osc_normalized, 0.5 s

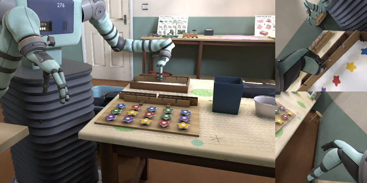R 420 -196 170, 0 0 -100, 100 0 0, 81, tips 13 -10 103, 18 89 104, 3 89 105. L 304 467 52, 10 -17 -98, -39 90 -19, 0, tips 13 -35 104, 18 -44 105, 4 -44 105. Base. Camera 936 -475 364, -61 73 -32, 77 64 0

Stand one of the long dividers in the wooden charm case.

[0.000, 0.000, 0.000, 0.000, 0.000, 0.000, -1.00, 0.000, 0.000, 0.000, 0.000, 0.000, 0.000, 0.000, 0.000, 0.000, 0.005, -0.001, -0.008, -0.005, 0.015, -0.002, 1.00, -0.006, 0.006, 0.006, 0.000, 0.000, 0.000, 0.002, -0.006, 0.006, 0.000, 0.000, 0.000]
